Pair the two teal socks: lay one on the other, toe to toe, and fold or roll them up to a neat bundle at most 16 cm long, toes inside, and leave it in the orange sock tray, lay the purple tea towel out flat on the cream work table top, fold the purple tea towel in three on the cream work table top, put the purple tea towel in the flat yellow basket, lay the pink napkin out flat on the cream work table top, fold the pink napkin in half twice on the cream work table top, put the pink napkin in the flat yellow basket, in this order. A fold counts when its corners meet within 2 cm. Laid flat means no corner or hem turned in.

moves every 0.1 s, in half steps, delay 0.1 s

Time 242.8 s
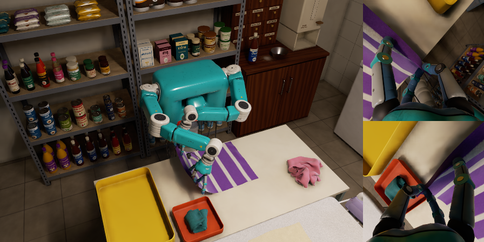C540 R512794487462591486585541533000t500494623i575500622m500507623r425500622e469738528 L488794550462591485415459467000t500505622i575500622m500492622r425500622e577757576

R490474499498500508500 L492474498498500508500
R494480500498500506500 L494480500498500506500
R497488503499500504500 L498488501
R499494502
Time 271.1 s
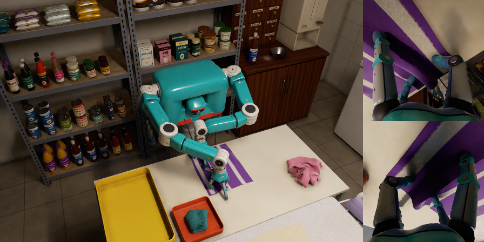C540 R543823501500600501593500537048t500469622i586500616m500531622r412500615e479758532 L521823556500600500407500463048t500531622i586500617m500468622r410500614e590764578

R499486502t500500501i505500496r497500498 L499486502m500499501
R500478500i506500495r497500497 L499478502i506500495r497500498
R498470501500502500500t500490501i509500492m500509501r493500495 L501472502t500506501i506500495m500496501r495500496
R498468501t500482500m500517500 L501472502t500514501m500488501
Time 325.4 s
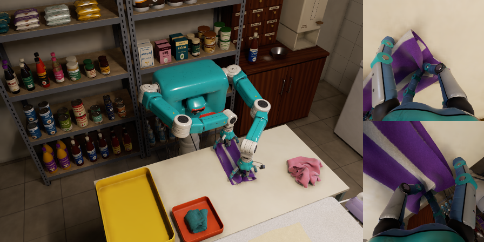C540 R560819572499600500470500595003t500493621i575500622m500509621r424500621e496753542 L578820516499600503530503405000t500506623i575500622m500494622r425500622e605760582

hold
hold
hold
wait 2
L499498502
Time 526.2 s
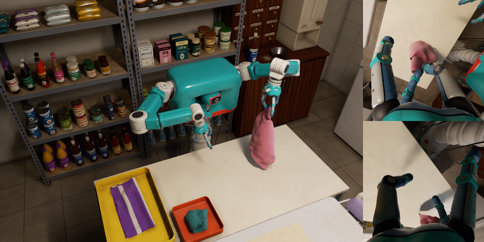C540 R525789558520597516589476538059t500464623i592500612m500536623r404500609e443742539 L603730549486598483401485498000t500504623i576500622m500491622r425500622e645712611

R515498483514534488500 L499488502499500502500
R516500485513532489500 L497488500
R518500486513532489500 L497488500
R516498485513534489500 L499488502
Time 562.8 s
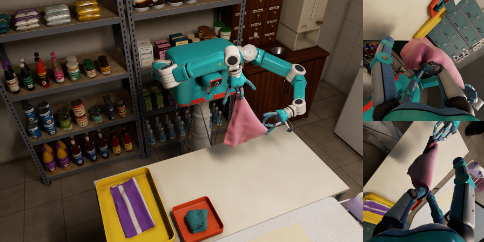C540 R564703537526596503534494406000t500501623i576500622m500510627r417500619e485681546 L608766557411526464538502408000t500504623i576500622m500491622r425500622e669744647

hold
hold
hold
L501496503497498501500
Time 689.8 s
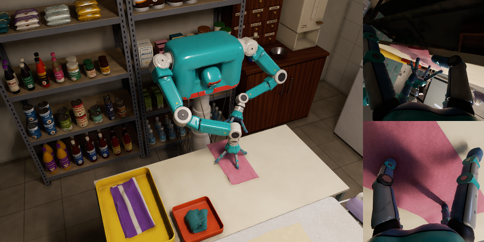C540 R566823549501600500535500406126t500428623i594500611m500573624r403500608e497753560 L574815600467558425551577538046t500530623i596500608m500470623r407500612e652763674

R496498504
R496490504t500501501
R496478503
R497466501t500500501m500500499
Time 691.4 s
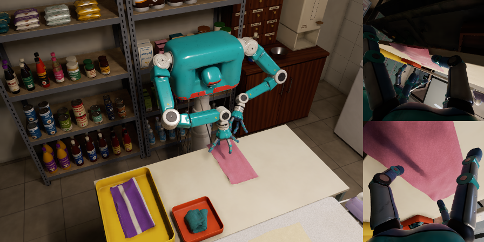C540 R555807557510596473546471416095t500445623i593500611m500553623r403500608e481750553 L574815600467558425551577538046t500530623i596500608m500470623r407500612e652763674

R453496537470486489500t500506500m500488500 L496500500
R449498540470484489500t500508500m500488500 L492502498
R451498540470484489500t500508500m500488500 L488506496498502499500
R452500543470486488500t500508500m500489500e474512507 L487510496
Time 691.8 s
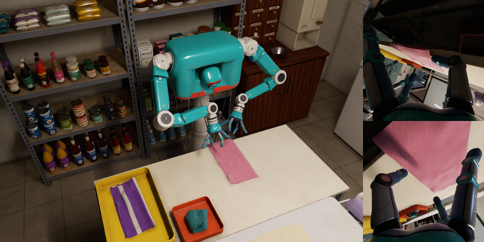C540 R545807564522586454552450431072t500453623i593500611m500539623r403500608e472753553 L573816600467558425551577537046t500530623i596500608m500470623r407500612e651764673

R458498544470486488500t500509500m500495500 L485512495498502499500
R464500545470486489500t500512500m500496500 L485512495499504497500
R472508548470486488500t500509500m500499500 L487514496
R480516550473486487500t500503499i503500498m500492498r501500501 L485514495
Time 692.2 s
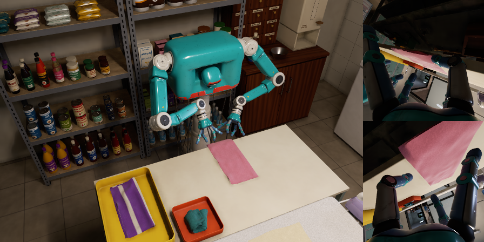C540 R537807573534571439553431450052t500465623i593500611m500531623r403500608e467756556 L570820598466558426553577535046t500530623i596500608m500470623r407500612e648767672

R482534549473486487500t500502500i503500497m500499500r501500500 L485514495500502500500
R485550544475486488500t500504500m500495499 L485514495498504499500
R494554535481490488500t500509498i499500501m500490497r502500502e489542548 L487514496
R505552525487494491500t500501500i501500499m500499500r498500498 L487512496499502497500
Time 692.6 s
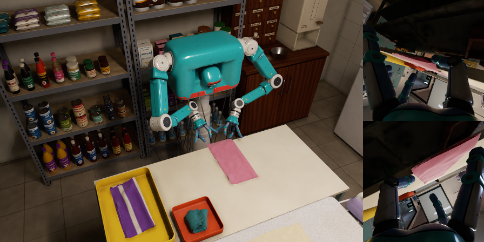C540 R534817584548553430549418471040t500471622i595500609m500524622r407500611e466767566 L566824597465557426554577534046t500530623i596500608m500470623r407500612e644770670

R514544516491496496500t500499501i501500499m500505501 L488508496
R516534508496498498500 L493504496
R512516504i503500497r497500497
R504502502i503500497 L499498502
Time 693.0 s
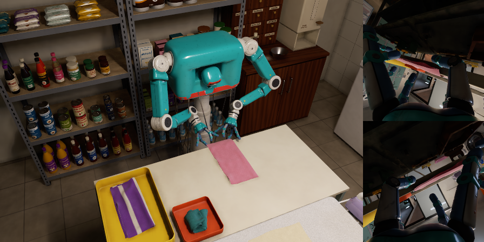C540 R537825586550549429547416475045t500470623i594500611m500528623r407500611e468771572 L564826596465557426555577533046t500530623i596500608m500470623r407500612e642771669

L499498502
hold
hold
R503498495 L501496494
R508498488 L501496489
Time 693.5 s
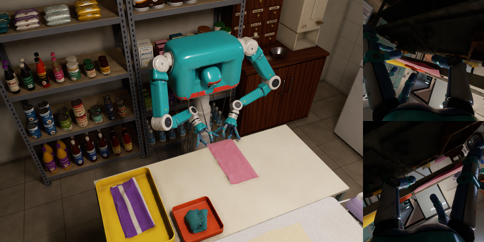C540 R537825586550550429547416475045t500470623i594500611m500529623r407500611e468771571 L564826596465557426555576533046t500530623i596500608m500470623r407500612e642771669

R513496482 L502498483
R515496478 L503498481
R512494479 L503496481
R512492481e509490487 L502494483
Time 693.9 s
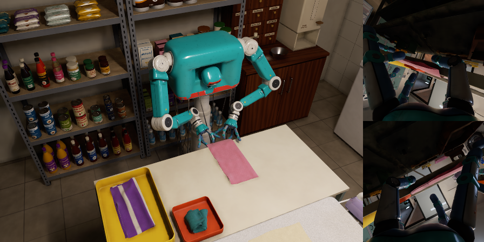C540 R539825582550550429547416475045t500470623i594500611m500529623r407500611e469770570 L565826592465557426555577533046t500530623i596500608m500470623r407500612e642771666

R509490487 L500492487
R506488492 L500490491
R502484496 L499486497
R498484499 L500484500
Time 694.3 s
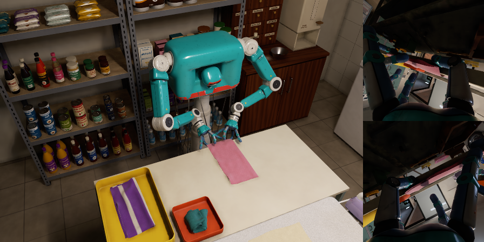C540 R541824579550550429547416475045t500470623i594500611m500529623r407500611e470768568 L565825590465557426555577533046t500530623i596500608m500470623r407500612e643771664

R499486502 L499486502
R500488500 L499488502
R500492500
hold
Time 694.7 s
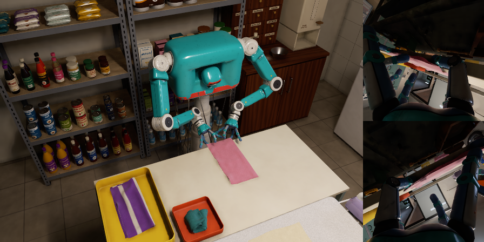C540 R541821579550550429547416475045t500470623i594500611m500529623r407500611e470768567 L565823590465557426555577533046t500530623i596500608m500470623r407500612e643770664

L500496500
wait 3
R496498503t500509500m500492500 L503498504t500492500m500508500
R493500505t500512500m500489500 L504498506t500489500m500512500e507496499
R490500506t500513500m500488500 L505496507t500489500m500512500
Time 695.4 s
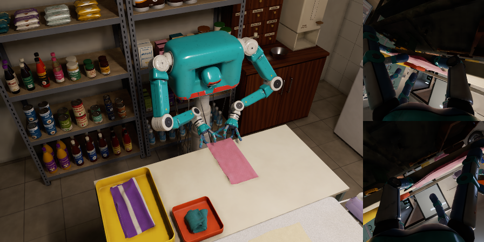C540 R541821580550550429547416475037t500475624i594500611m500526623r407500611e469768567 L565822590465557426555576533038t500526623i596500608m500473623r407500612e644770664

R490500506t500506500m500495500 L508496506t500499500m500503499
R492498503t500504500m500495500 L506496505t500494498i498500502m500509496r498500498
R495496502t500503499i503500498m500496499r497500498 L504494502t500497500i500500501m500503500r496500497
R498492499t500508497i501500499m500490496r499500499 L503490499t500495498i498500501m500507498r497500497
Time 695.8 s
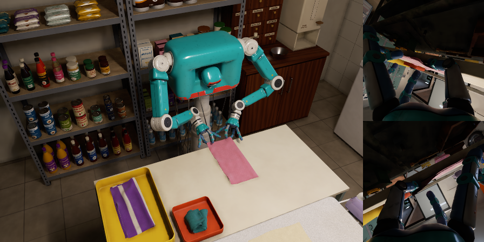C540 R539822580550550429547416475019t500484624i594500611m500517623r406500611e468768567 L567822591465557426555576533020t500518622i596500609m500484621r408500612e645769664

R502490496t500502499i502500498m500498499r498500498 L504488497t500492496i496500503m500512494r499500500
R503490495t500498501m500501501 L504490496t500501500i501500499m500499500r497500497
R502492496m500503502 L504492496t500498500i502500498m500503499r498500498
R502494496i501500499r499500499 L502494496t500503503i505500496m500494504r497500497
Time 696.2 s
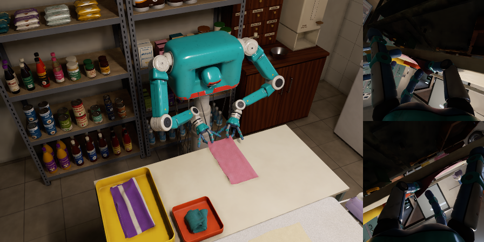C540 R539820580550550429547416475015t500486623i596500609m500514623r404500609e468767566 L568821590465557426555576533011t500514621i592500612m500489620r406500610e646768664

R502496496 L502496496t500500501m500500501r499500499
Lt500495498i501500499m500508497r503500503
Lt500499500i502500498m500500501r499500499
Lt500496498i499500500m500505498r502500502
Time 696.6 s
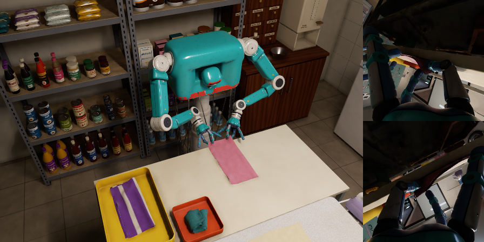C540 R539820579550550429547416475016t500485623i596500608m500515623r404500609e468767566 L568820590465557426555577533006t500511621i594500611m500492620r406500610e647768663

Lt500503502i503500497m500493503r499500498
Lt500503502i502500498r497500497
Li502500498r497500497
Lr498500498
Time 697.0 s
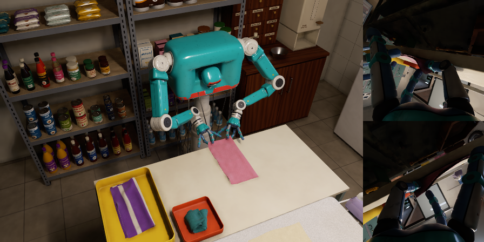C540 R539820579550550429547416475016t500485623i596500608m500515623r404500608e468767566 L568821590465557426555576533013t500514623i592500612m500487622r407500611e647768663

Li502500498
hold
R501498498 Lr498500498
R502498496
R503496495 L501496498r496500496
R501496494
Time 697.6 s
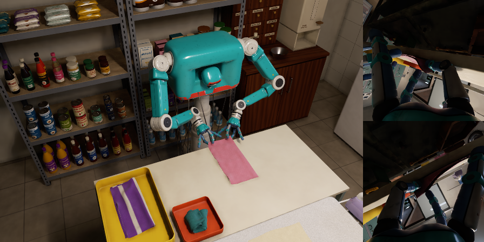C540 R539820579550550429547416475016t500485623i596500608m500515623r404500608e468767566 L568821590465557426555576533015t500514623i590500614m500485623r408500613e647768663

R500498496
hold
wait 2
Rt500505500m500496500 Lt500496500i506500495m500503500
Lt500495500m500504500
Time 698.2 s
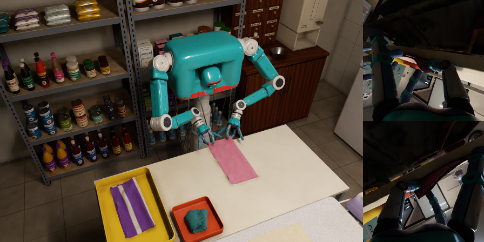C540 R540821578550550429547416475016t500485623i596500608m500515623r404500608e468767566 L568820590465557426555576533015t500514623i590500614m500485623r408500612e647768663

Rt500506500m500495500 Lt500495500m500505500
Rt500506500m500495500 Lt500495500m500505500
Rt500506500m500495500 Lt500495500m500505500
Rt500506500m500495500 Lt500495500m500505500
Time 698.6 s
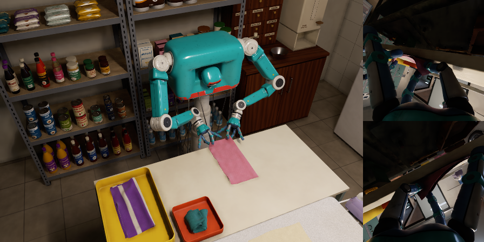C540 R540821578550550429547416475004t500492624i596500608m500510623r404500608e468767566 L568820590465557426555576533005t500509623i596500609m500490623r408500612e647768663

Rt500506500m500494500 Lt500495500m500505500
Rt500507499m500492501 Lt500494499m500506500
Rm500490500 Lt500493499m500508501
Rt500509495i499500501m500489494r501500501 Lt500495498m500509500
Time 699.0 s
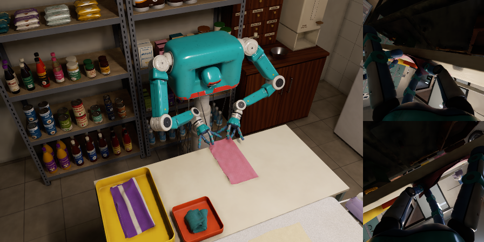C540 R540821578550550429547416475000t500495626i596500608m500509627r404500608e468767566 L568820590465557426555576533000t500506625i596500609m500492626r408500612e647768663

Rt500513493i496500504m500482490r504500503 Lt500491495m500512493r497500497
Rt500515491i495500504m500479488r505500504 Lt500487493i497500502m500519490r499500499
Rt500514492i495500504r505500504 Lt500486492i494500505m500520488r502500502
Ri495500504r505500504 Lt500487493m500521489r504500503
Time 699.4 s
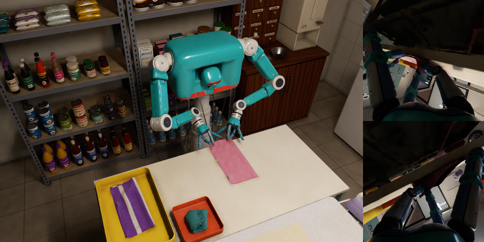C540 R540821578550550429547416475000t500497625i593500611m500509628r407500611e468767566 L568820590465557426555576533000t500504625i595500610m500491628r408500613e647768663

Ri495500504r505500504 Li495500504r504500503
Ri494500504r506500504 Li495500504r504500503
Ri494500504r506500504 Li494500504r504500502
R500496500i495500503r506500504 L500496500i494500504r502500501
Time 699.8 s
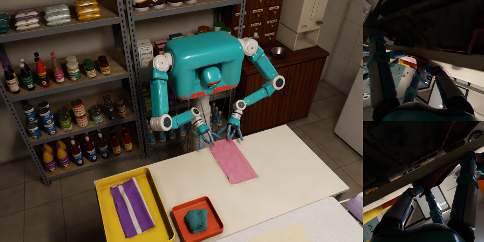C540 R540821578550550429547416475000t500496625i586500617m500509628r414500616e468767566 L568820590465557426555576533000t500503625i588500615m500491628r413500616e647768663

R500490500503500499500i495500503r506500503e504494493 L503492499504500502500i496500502r502500501
R500482500507502499500r506500503 L504484497506500505500i496500502r505500503
R499474497513504497500i496500502 L507476495510498507500i496500502
R497468496515506496500r504500502 L507470495513496509500i495500503
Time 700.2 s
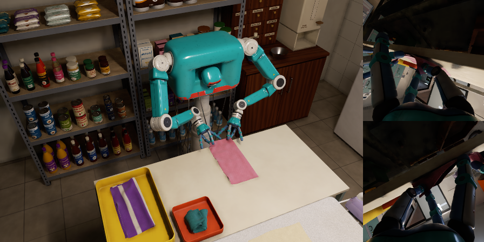C540 R540819578550551430547416472000t500496625i581500619m500509628r420500620e468766564 L568819589464559427554577535000t500503625i583500618m500491628r417500618e648767662

R497464496517506497500i497500501 L506466492515496510500i495500502
R499462497519506498500i497500501e491482482 L504464493516496508500
R499460497519508498500i497500501 L504462493518496509500i498500501
R500458496519508498500 L505460494518496509500i498500501r501500500
